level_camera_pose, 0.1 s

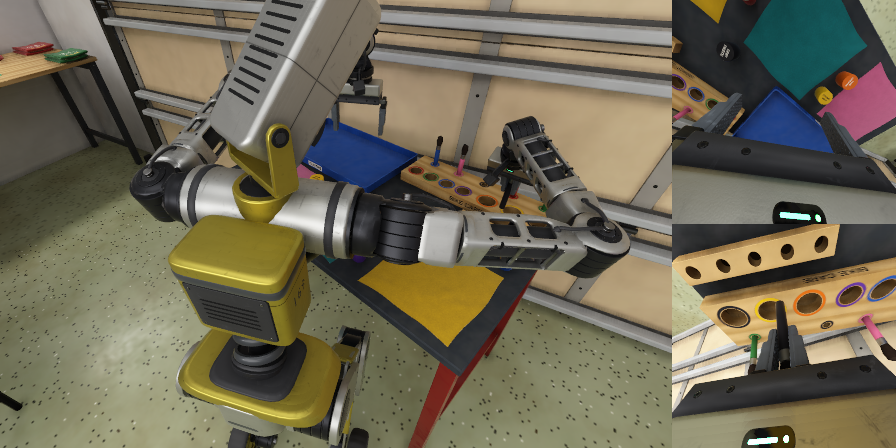R 446 525 725, 28 91 31, -74 0 67, 14. L 47 392 830, 0 100 0, -96 0 27, 110. Base. Camera 648, -2 66 75, 100 3 0
R612631431528591531426500567014 L512598457500600500404500527110 B500500500

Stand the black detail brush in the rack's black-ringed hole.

R608632443528591531425500566010
